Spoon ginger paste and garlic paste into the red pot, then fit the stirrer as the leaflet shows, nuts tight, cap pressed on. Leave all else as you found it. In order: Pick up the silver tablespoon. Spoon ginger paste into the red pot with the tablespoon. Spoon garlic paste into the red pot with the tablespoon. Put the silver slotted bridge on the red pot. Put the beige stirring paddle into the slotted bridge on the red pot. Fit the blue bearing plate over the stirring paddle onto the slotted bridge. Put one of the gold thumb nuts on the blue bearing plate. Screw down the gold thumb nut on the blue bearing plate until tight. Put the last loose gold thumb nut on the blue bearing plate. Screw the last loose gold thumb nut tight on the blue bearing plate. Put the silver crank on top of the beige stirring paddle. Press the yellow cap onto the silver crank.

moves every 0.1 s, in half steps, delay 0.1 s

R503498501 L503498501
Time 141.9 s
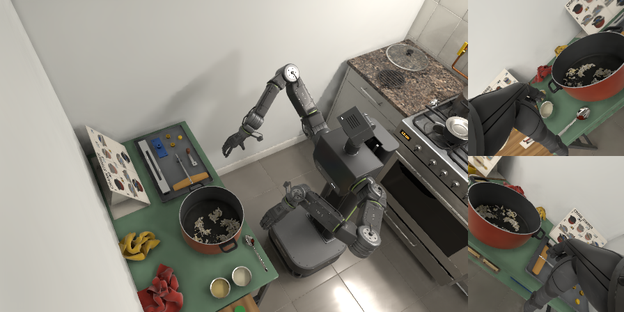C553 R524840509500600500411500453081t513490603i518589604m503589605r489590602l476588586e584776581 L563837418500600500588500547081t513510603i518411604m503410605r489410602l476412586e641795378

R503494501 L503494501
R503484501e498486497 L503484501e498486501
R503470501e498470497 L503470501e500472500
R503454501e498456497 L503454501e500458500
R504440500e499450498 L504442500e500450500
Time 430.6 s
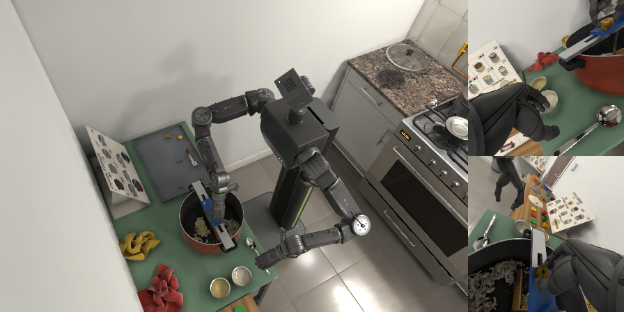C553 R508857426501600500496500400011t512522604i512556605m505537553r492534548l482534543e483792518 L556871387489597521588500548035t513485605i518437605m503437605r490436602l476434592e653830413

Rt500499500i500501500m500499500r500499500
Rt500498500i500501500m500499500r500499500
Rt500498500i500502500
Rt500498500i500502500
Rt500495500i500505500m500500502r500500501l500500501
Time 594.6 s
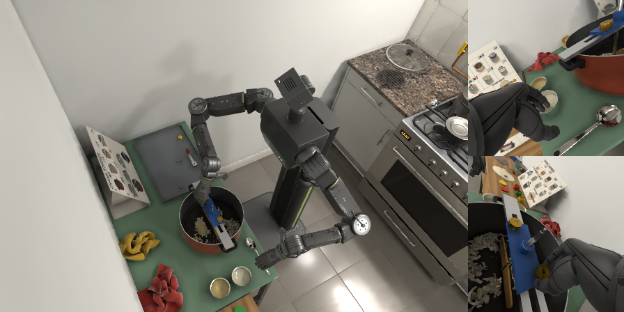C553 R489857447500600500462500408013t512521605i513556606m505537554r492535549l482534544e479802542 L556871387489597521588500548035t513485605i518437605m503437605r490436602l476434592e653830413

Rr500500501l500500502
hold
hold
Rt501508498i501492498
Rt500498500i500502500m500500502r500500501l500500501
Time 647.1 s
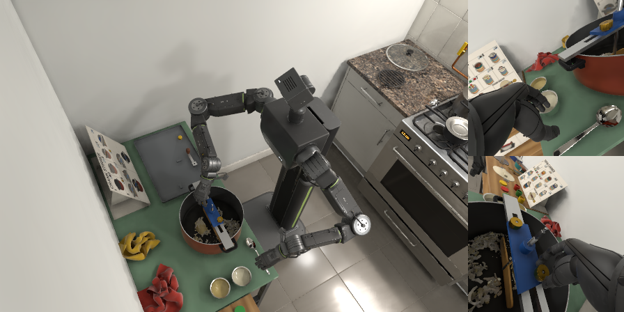C553 R489858447500600500462500408004t499528605i525550606m506538559r492534553l482533548e479802542 L557871387489597521588500548035t513485605i518437605m503437605r490436602l476434592e653830413

hold
Rt508506500
Ri496493497
hold
hold
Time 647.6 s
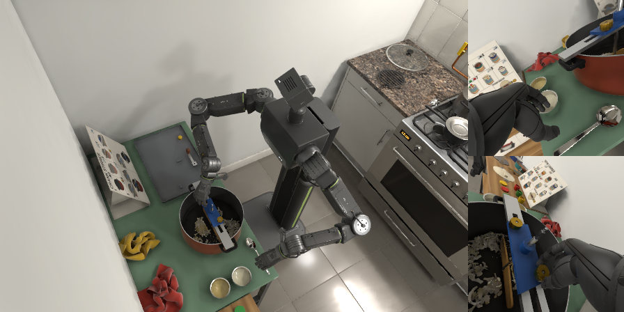C553 R489858447500600500462500408005t500527605i524551606m506538559r492534553l482533548e479803542 L557871387489597521588500548035t513485605i518437605m503437605r490436602l476434592e653830413

Rt508506500
Rt504505499i497494498
Rt500499500i501500500
Rt497496500i503503500
Rt499495500i501505500
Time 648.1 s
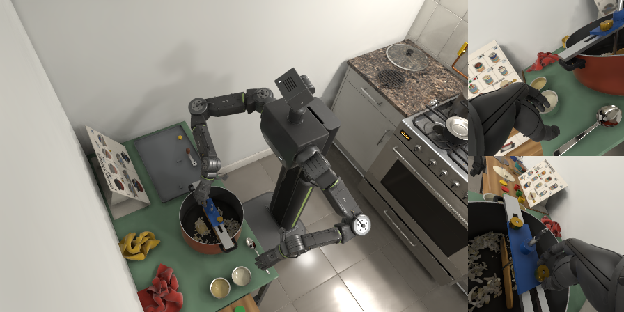C553 R489858447500600500462500408006t499526605i525551605m506538559r492534553l482533548e479803542 L556871387489597521588500548035t513485605i518437605m503437605r490436602l476434592e653830413

Rt504494500i496506500
Rt510493500i491506500
Rt512494500i488505500
Rt499501500i501500500
Rt502500500i498501500m500499502r500500501
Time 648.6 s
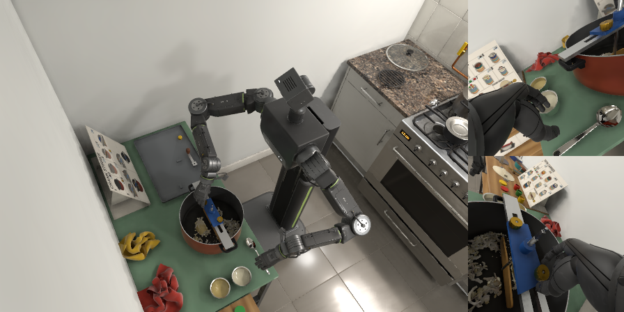C553 R489858447500600500462500408019t508517605i516560605m506538559r492534553l482533548e479803542 L556871387489597521588500548035t513485605i518437605m503437605r490436602l476434592e653830413

Rt505500500i497501500m499499504r500500502l500500501
hold
Rr500500502l500500501
Ri498501500l500500502
hold
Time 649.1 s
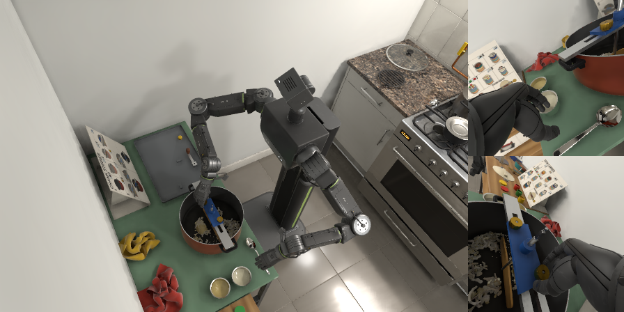C553 R489858447500600500462500408018t513518605i513561606m505537562r492534555l482533549e479803542 L556871387489597521588500548035t513485605i518437605m503437605r490436602l476434592e653830413

hold
hold
hold
hold
R502484503
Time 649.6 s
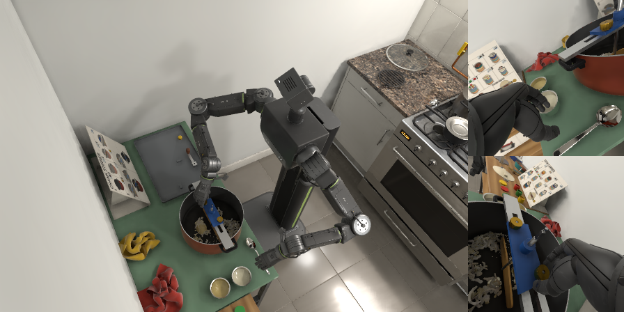C553 R489858447500600500462500408019t513518605i512561606m505537562r492534556l482533550e479803542 L556871387489597521588500548035t513485605i518437605m503437605r490436602l476434592e653830413

R503470505500502500500
R503458505499510498500
R503456505499518498500
R502468503499516498500
R502484503500510500500
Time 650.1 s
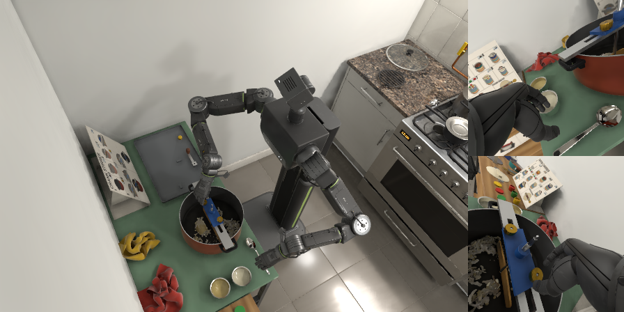C553 R489852448500600500456500410019t513518605i512561606m505537562r492534556l482533550e479800542 L556871387489597521588500548035t513485605i518437605m503437605r490436602l476434592e653830413

hold
hold
hold
hold
hold
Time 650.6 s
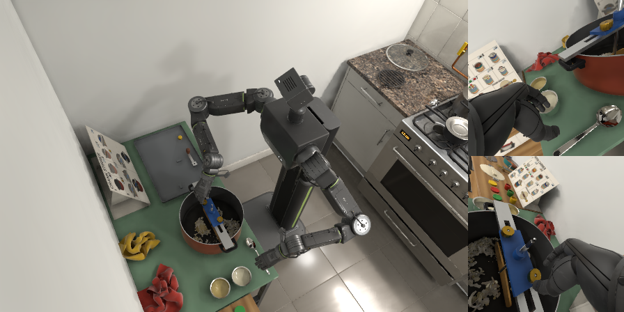C553 R489851448500600500453500412019t513518605i512561606m505537562r492534556l482533550e479800542 L556871387489597521588500548035t513485605i518437605m503437605r490436602l476434592e653830413

hold
hold
Rt500495500i501505501m500501503
Rt500487501i500515501m499507523
Rt500480500i503521500m499529539
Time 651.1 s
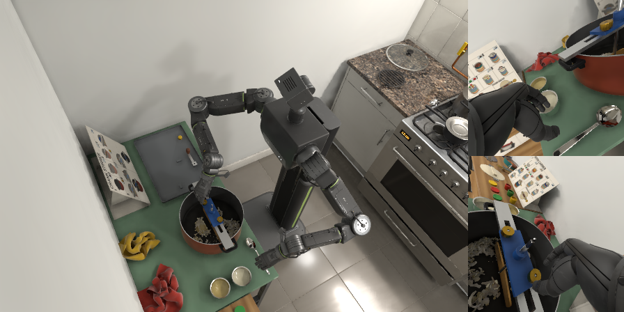C553 R489851448500600500453500412023t513515605i513564606m505537564r492534556l482533550e479800542 L556871387489597521588500548035t513485605i518437605m503437605r490436602l476434592e653830413

Rt500478499i506519499m500548537
Ri505513498m501545520
Rt500490498i505507498
Rm501511500
hold
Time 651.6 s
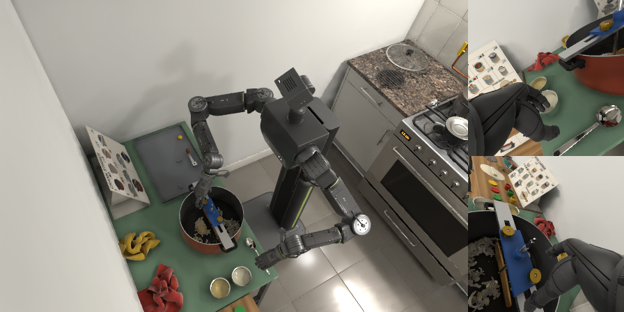C553 R489851448500600500453500412081t513491604i519588605m505587606r492534556l482533550e479800542 L556871387489597521588500548035t513485605i518437605m503437605r490436602l476434592e653830413

Ri500501500
Rm500501499
hold
Rt500505501i500492501m500495499
Rt500510501i500488501m500489500
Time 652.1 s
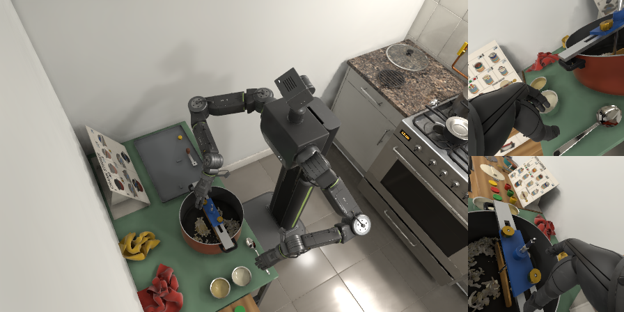C553 R489851448500600500453500412081t513489603i520589604m505590605r492534556l482533550e479800542 L556871387489597521588500548035t513485605i518437605m503437605r490436602l476434592e653830413

Rt500511501i500488500m500487500
Rt500513500i500489500m500487500
Rt500512500i500488500m500488500
Rt500511500i500494500m500490500
Rt500506500i500495500m500495500
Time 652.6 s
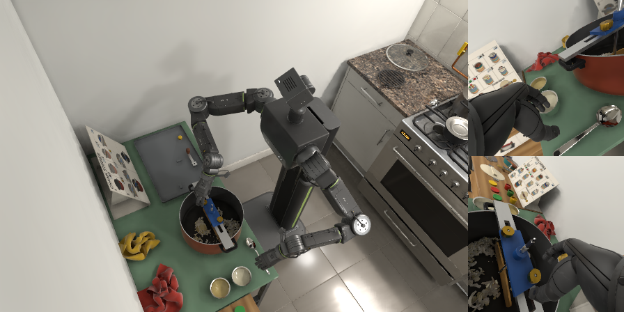C553 R489851448500600500453500412050t513507604i520569605m505571605r492534556l482533550e479800542 L556871387489597521588500548035t513485605i518437605m503437605r490436602l476434592e653830413

Rt500501500i500499500m500499500
Rt500505500i500496500m500498500r500500499l501500499
Rt500499500i501500500m500500501r500499500l501500500
Rt500504500i500498500m500497500l500500499
Rt499500500i500501500m500499500l500500501
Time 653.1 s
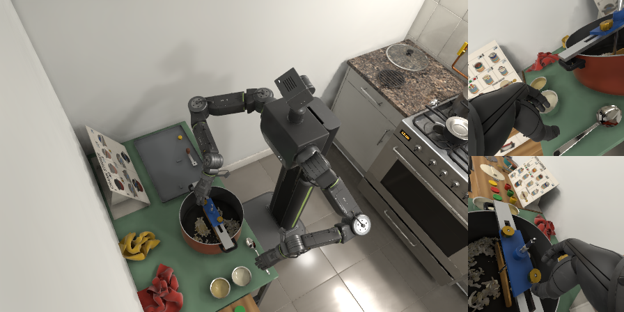C553 R489851448500600500453500412041t513512605i520566605m505567605r492534555l482533550e479800542 L556871387489597521588500548035t513485605i518437605m503437605r490436602l476434592e653830413

R499502503t500501500i499500500l500499500
R499508503l500500501
R498514501r500501500l500500499
R498518501i501500500l500501500
R498522504
